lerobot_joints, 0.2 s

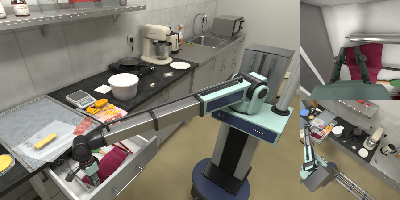R joints 26 82 215 208 9 -87 -32, 831 -345 26, -1 17 -98, 9 -98 -17, 28. Torso joints 605. Base. Camera 1038 218 834, -61 -58 -53, -69 73 0
{"j1.pos": 26.1, "j2.pos": 81.7, "j3.pos": 214.6, "j4.pos": 208.3, "j5.pos": 8.6, "j6.pos": -86.9, "j7.pos": -32.1, "grip.pos": 29, "t1.pos": 605.0, "forward.pos": 0.0, "left.pos": 0.0, "turn_left.pos": 0.0}

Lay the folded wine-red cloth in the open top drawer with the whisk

{"j1.pos": 25.5, "j2.pos": 82.2, "j3.pos": 211.2, "j4.pos": 204.9, "j5.pos": 6.3, "j6.pos": -85.7, "j7.pos": -31.3, "grip.pos": 29, "t1.pos": 605.0, "forward.pos": -0.2, "left.pos": 0.0, "turn_left.pos": 0.0}
